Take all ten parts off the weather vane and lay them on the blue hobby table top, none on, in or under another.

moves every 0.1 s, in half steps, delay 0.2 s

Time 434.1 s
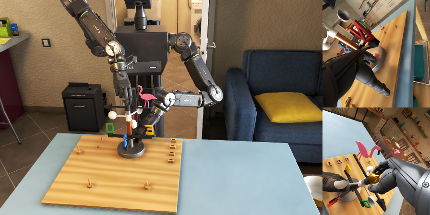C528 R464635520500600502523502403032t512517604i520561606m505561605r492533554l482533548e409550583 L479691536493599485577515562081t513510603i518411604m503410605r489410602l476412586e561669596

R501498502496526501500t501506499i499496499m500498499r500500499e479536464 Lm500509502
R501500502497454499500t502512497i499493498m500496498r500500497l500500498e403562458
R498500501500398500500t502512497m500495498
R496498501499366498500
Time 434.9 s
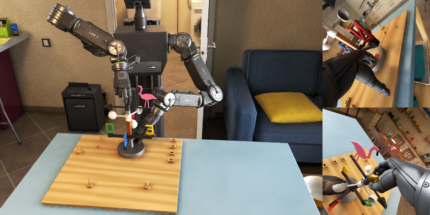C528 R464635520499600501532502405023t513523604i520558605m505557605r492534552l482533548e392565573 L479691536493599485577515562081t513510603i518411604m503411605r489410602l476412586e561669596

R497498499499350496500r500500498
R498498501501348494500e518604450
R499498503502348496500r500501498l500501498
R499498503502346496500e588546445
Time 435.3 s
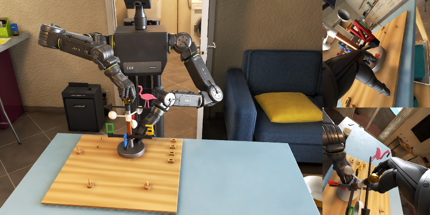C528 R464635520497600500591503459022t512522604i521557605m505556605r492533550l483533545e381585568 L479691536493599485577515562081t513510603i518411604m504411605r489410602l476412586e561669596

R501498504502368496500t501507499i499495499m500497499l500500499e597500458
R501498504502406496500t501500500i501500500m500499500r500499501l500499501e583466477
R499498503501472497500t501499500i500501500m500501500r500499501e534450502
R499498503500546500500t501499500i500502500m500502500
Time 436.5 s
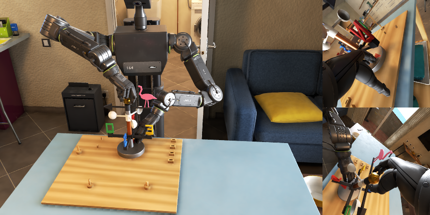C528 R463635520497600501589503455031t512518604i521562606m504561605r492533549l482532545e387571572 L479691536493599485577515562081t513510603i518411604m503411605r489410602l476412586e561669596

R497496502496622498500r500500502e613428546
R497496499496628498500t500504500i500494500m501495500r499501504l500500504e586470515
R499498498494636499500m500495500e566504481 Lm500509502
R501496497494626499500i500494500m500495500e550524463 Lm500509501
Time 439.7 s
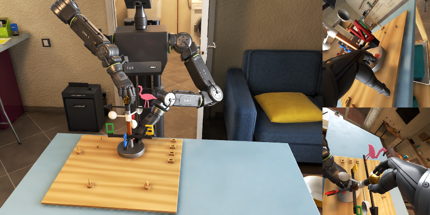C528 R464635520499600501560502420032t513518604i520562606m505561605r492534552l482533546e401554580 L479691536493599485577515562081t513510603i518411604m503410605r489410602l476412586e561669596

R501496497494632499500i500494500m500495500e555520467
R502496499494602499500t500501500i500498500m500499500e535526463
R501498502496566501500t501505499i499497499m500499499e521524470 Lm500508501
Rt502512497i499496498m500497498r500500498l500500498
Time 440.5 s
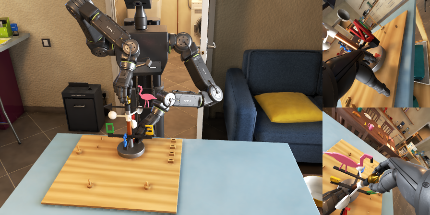C528 R464635520500600500465500406023t512522604i520557605m505557604r492534554l482533549e415554577 L479691536493599485577515562081t513510603i518411604m503410605r489410602l476412586e561669596

Rt503513497r500500498l500500498
R500498500500472500500t503510498i499495499m499497499r500500498l500500498e455520486 L502498503
R500498500502426499500r500500498e397548474 L505480504
R498498501502386499500r500500498l500500498 L517462515
R498498501500364500500t503512497m500496499r500500498 L537446531m500504501
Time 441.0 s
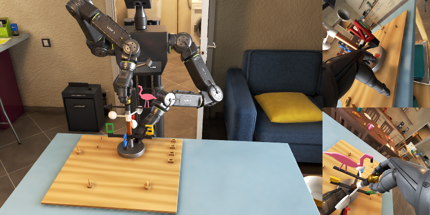C528 R464635520499600500468500405023t512522604i520557606m505556605r492534551l482533546e414554577 L479691536493599485577515562081t513510603i518411604m503410605r489410602l476412586e561669596

R499498503499354498500t502514496i500494498m501496498r500501498l500501498 L562436543500502500500m500495499
R501498502499350498500t501515496i500492498m500495498e384610475 L582428542498506504500m500493499
R501498502498350497500t500514496 L590420525492514510500
R498498501498350497500m500494498r500501499 L591412500488524515500m500497499
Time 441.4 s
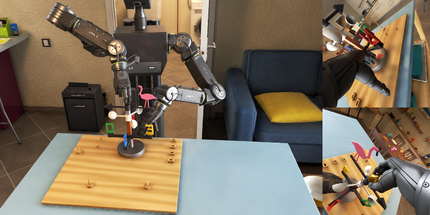C528 R464635520499600502534502406022t514522604i520558606m505556605r492534548l482534544e393565574 L484684539494599486577513562081t513511603i518411604m503417607r489410602l476412586e566666597

R498498501498348497500 L591408482484530520500
R499498503499348496500 L590404470482532524500
R499498503501346494500e560582442 L582410468482528524500
R501498504502346496500t502513496r499501500e592538447 L567422471484524520500
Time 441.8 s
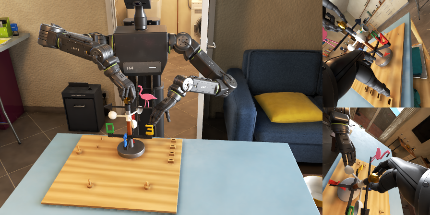C528 R464635520497600501592503461022t513523604i520558605m505557605r492535547l482535543e381584568 L498672540486597482582521553081t513511603i518411604m503411605r489410602l476412586e581655602

R501498504501370494500t501506498i499496499m500497499e598496460 L548444478487516513500
R499498506499412496500t500499500i500500499m500499500r500499500e578464480 L526466488493510507500
R499498506499480498500t500499500i500501500m500501500r501499500e528454503
R496498505498552501500t500499500i500502500m500502500
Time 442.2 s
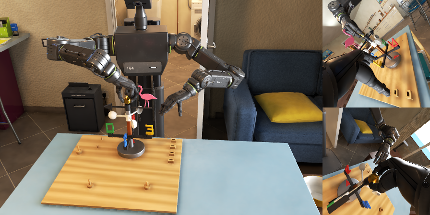C528 R464635520499600500592501540022t513522604i520558605m505556605r491536547l482535543e392593560 L509659535473593477586534538081t513511603i518411604m503410605r489410602l476412586e589646605

R495498503498608501500t500499500i500503501m500503500 L499496503
R495498503500636500500t501498500i500504500m500504500
R498496504498648497500
R501496504498650497500e487390568
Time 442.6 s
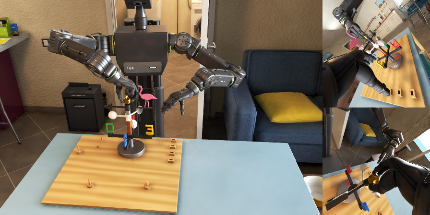C528 R464635520498600500595502532027t512520604i520559605m505558605r492535547l482535543e391586563 L510657534471593477586536536081t513511603i518411604m503410605r489410602l476412586e589645605

R503496505497642495500t500499500
R503496505497630495500r499499502l500498502
R501494504497620495500i500499500r499499505l500499504e629356578
R495494503496620498500e631390565
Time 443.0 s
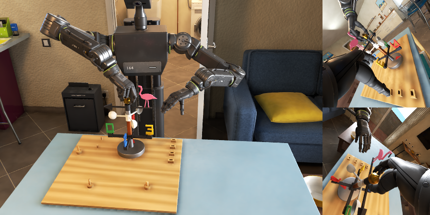C528 R464635520497600501588503453032t513518604i520562605m505561605r492535547l482535543e387570573 L510657534471593477586536536081t513511603i518411604m503410605r489410602l476412586e589645605

R494494502496622498500t500499500l500500502e611434542
R496496501494628499500t500504500i500495500m501496500r500500504l501499504e585474509
R499496498494638499500e567508478
R500496500493624500500i500495500e549526461
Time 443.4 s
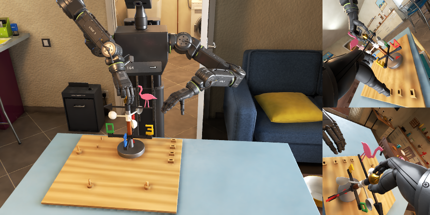C528 R464635520499600502540502408032t513518604i520562605m505561605r491534552l482533547e406551583 L511657534471593477586536536081t513511603i518411604m503410605r489410602l476412586e589645605

R501496502496588501500i499499500m500501500
R499498503496526501500t501506499i499498500m500499500l500501500e478538462
R499498503500454500500t501511498i499495499m499496499r500500498l500500498e402564456
R497500502500398500500t502515496i499493498m499494498
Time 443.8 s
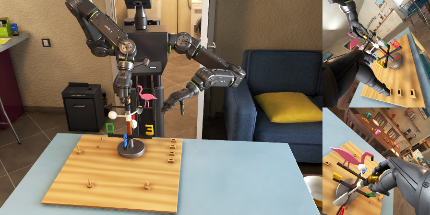C528 R464635520500600501474501403026t512520604i520557605m506558605r492534555l482532550e415552579 L510657534471593477586536536081t513511603i518411604m503410605r489410602l476412586e589645605

R496498501499368498500t501513497i499492498m500494498r500500497l501500498
R496498501499356498500i499492498m500493498l501500498
R497498502498354497500t500514496i499491498r500500498
R498498501498354497500r500500498l500500498
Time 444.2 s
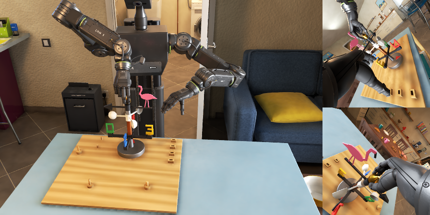C528 R464635520499600501512502401023t513522604i520557605m505557604r492534553l482532548e398562574 L510657534471593477586536536081t513511603i518411604m503410605r489410602l476412586e589646605

R497498499498352497500r500500498l500500498
R497498499499350496500t500513496r500500498
R498498501501350494500e514610445
R498498501503350493500r500501498l500501498e549582444
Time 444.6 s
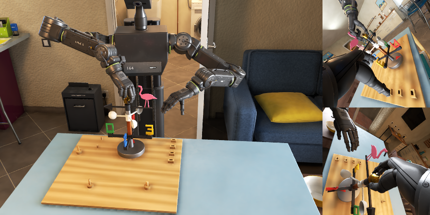C528 R464635520497600501580503440023t513522604i520557605m505557605r492534551l482533546e383578571 L510657534471593477586536536081t513511603i518411604m503410605r489410602l476412586e589645605

R499498503503352493500
R501498504502366496500t499508498i499494499m500496499r500500499l500500499e595514455
R501498504502402496500t500502500i500498500m500499500r500499501l500499501e585478473
R501496504502454499500t500499500i500501500m500501500l500500501e553454494
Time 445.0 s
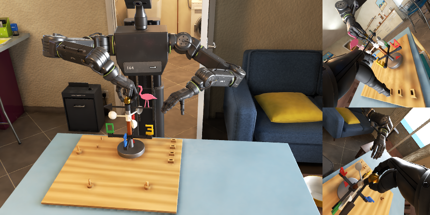C528 R464635520498600499598502517022t513523604i520558606m505557605r492534549l482533544e387592563 L511657534471593476586536536081t513511603i518411604m503410605r489410602l476412586e589645605

R499496503500528500500t500499500i500502500m500501500l500500501
R497498502498588501500t500498500i500502500m500502500
R495498503500626500500t500498500i500503500m500503500
R498496504499644498500
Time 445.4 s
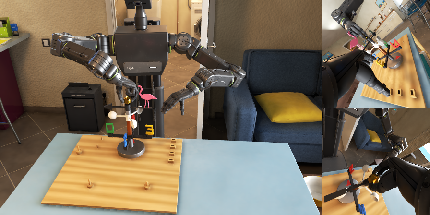C528 R464635520500600500587500550026t513520604i520559606m505558605r492533550l482533545e395588560 L510657534471593477586536536081t513511603i518411604m503410605r489410602l476412586e589645605

R501496504498650497500
R503496505497646495500
R504496507497634495500r500500501l500500501
R502494506497624495500t500499500r500500503l500500502e623346582
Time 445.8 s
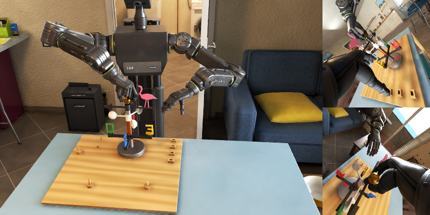C528 R463635520497600500598503479031t513519604i520562606m505561605r492533550l482533545e386577569 L510657534471593477586536536081t513511603i518411604m503410605r489410602l476412586e589645605

R496494505498620497500l500500503e631380570
R494494502498622497500t500499500r500500503e616420551
R496496501497626499500t500503500i500495499m501497500r500501504l501500503e592462521
R497496499496634501500t500505500i500493499m501496500e574496490
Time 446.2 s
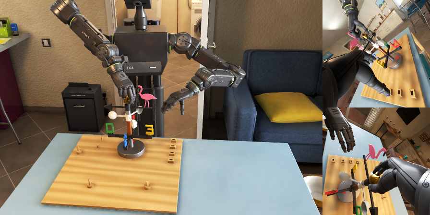C528 R464635520499600501560502420031t513518604i520562606m505561605r492533552l482533547e400554581 L510657534471593477586536536081t513511603i518411604m503410605r489410602l476412586e589645605

R499496498494632502500i500494500m500496500e556520466
R500496500493604500500t500501500i499499500m499500500l500500501e539528461
R499498503496556501500t501505498i499498499m500499499r500500499e506530465
R498498504497482499500t502512497i499496498m500496498r500500497l500500498e432552458
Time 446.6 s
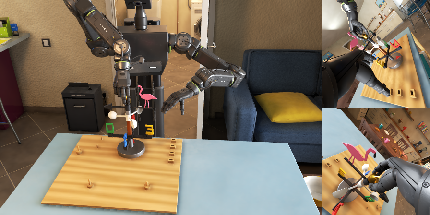C528 R464635520500600502493502400026t513520605i521558605m506559605r492534556l482533550e413551581 L511657534471593477586536536081t513511603i518411604m503410605r489410602l476412586e589645605

R497498502500418500500t502515496i499494498m500494498e376572459
R496498501500376500500t501508498i499495499m500496499
R496496501499358498500t501508498r500500498l501500498
R497496502499354498500t500510498i499494499m500496499r500500498
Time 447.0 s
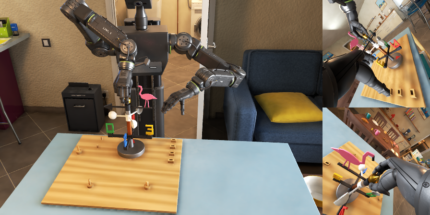C528 R464635520499600501486501401024t513522604i520558605m505558605r492534554l482533548e406558575 L511657534471593477586536536081t513511603i518411604m503410605r489410602l476412586e589645605

R498496501499354498500t499512497i499492498m500495498r500500498l501500498
R498498501498354497500m500494498r500500498l500500498
R498498501499352496500r500500498
R498496501501350494500t500512497r500500498l500500498e501614450
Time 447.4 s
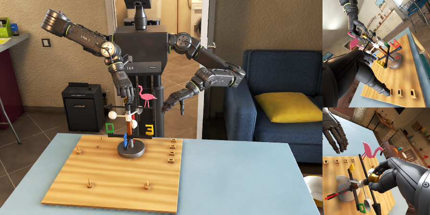C528 R464635520498600501560502420024t513523604i520559605m505558605r492534551l483533546e386571573 L510657534471593477586536536081t513511603i518411604m503410605r489410602l476412586e589645605

R498496501501348494500
R499496503503352493500r499501498l500501499e567566445
R501498504504358495500e590532451
R501496504502392496500e584500464
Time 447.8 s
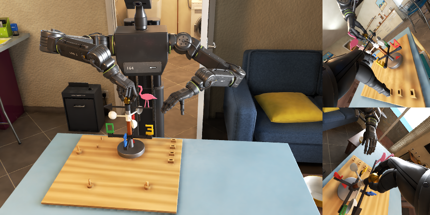C528 R464635520497600500599503489023t513523604i520559605m505558604r492534549l483533544e383589566 L510657534471593477586536536081t513511603i518411604m503410605r489410602l476412586e589645605

R501496504502434496500
Rr500501499l500501499
Rt499508498i500493499m500495499
Rt499507498i500494499m500496499
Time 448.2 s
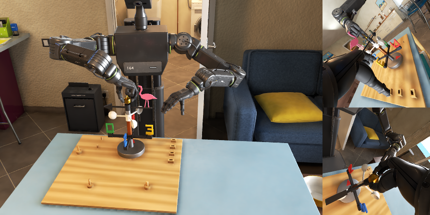C528 R464635520500600500586500550023t513523604i520559605m505558605r491535548l482534544e394592559 L511657534471593477586536536081t513511603i518411604m503410605r489410602l476412586e589645605

Rr500501499
Ri499495499
Li499500500m500508500r500503501
Li497500500m500529494r500520500l501510505
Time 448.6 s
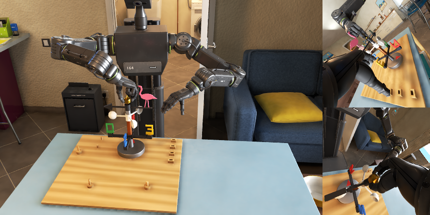C528 R464635520500600500584500554024t512522604i521558605m505558605r492536547l482535543e395592559 L510657534471593477586536536081t513511603i518411604m503410605r489410602l476412586e589645605

Li496500500m501547476r501549484l504536503
Li496500500m502543464r502552463l506554484
Lm502525467r502535457l505544462
Lm502508481
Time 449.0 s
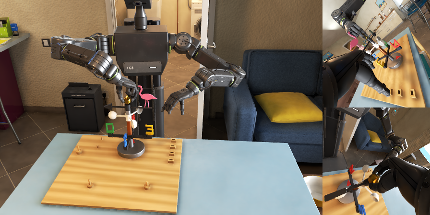C528 R464635520500600500584500554024t512522604i520558605m505558605r492536547l482535543e395592559 L510657534471593477586536536068t513511603i515411604m503449592r490445597l479435592e589645605

Ll500503478
Lm500500495l500499494
R498498504500498500500t500506498i500497499m500498499e507492500 Lt500497501i500504501r500499496l500499496
R498498504500492500500t500501500i500499500m500499500e516478502 Lt500491501i500510501
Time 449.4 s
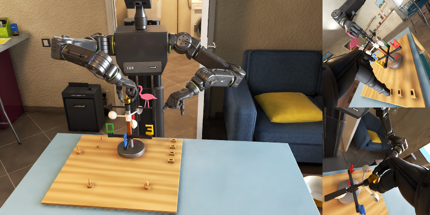C528 R464635520500600500584500554024t512522604i520558605m505558605r492536547l482535543e395592559 L510657534471593477586536536060t513511603i513412604m506464566r492467559l482468553e589645605

R499498503498502501500t500499500i500501500m500501500e510466508 Lt500489501i500512501
R499498503498546501500t500498500i500502500m500502500e474462522 Lt500488500i500509499
R497498502498594501500t500498500i500502500m500502500 Lt500489500i500509499
R497498502500628500500i500502500m500502500 Lt500488500i500511500
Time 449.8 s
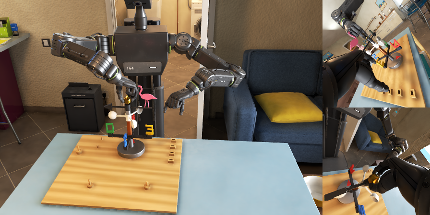C528 R464635520500600500584500554026t512520604i520559605m504559605r492536547l482535543e396589559 L510657534471593477586536536045t513501605i513424606m505463563r492466556l482467550e589645605

R495496503499644498500t500499500 Lt500496500i500504500
R498496504498648497500t500498500r500500501l500498502e466408565 Lt500494500i500505500m500500499r500500499
R503496505497646495500r500498505l500498504 Lt500499500r500501500
R504496507497634495500 Lt500497500i500505500r500500501
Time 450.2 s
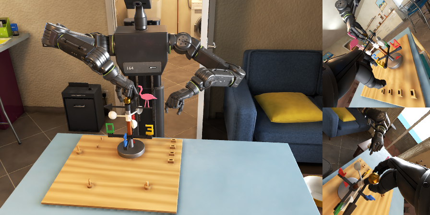C528 R463635520497600500599503489030t512519604i520561605m504561605r492536547l482535543e387581567 L510657534471593477586536536030t513491605i513433605m505463563r492466556l482467550e589645605

R502496506497620495500m501501500e622346581 Lt500497500r500500501
R498494504498614497500r500500503l500500502e630378571 Lt500496500m500500501
R494494502496618498500l500501502e619418551 Lt500498500i500502500r500500499
R496496501497624499500t500503500i500497500m500498500r500500504l501500503e595458524 Lt500493499i500508499m500500499r500500498l500500499
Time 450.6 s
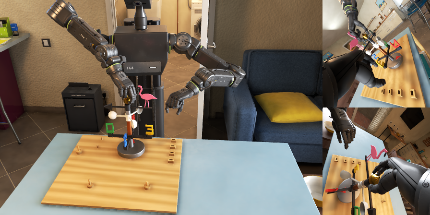C528 R464635520499600501567502426032t512517604i520561605m505561605r492534552l482533547e395559578 L510657534471593477586536536025t513487605i513437605m505463562r492466556l482467550e589645605

R496498498496632501500t500505500i500495500m500496500e574492493 Lt500499500i500501500m500501500r500500499l501500500
R499496498496634501500m500496500e559520466 Lt500499500i500498500m500501500
R500496500494608502500t500504500i499500500m500496500e539528461 Lm500500501r500500501l500500501
R499496503496562501500i499498500m500499500e512530464
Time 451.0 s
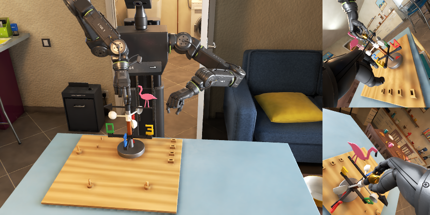C528 R464635520500600502505502400027t512520604i521559605m505559605r492534555l482533550e411549583 L510657534471593477586536536018t513483604i513441605m505464562r492466555l482467549e589645605

R499498503498488501500t502509498i499496499m500497499r500500498l500500499e439548458
R498498504500424500500t503514496i499492498m500495498l500500498e377572458
R497498502500380500500t502509497i499495498m500496498r500500497l501500498
R494496502499360498500t501509498i499495499m500495498l501500498
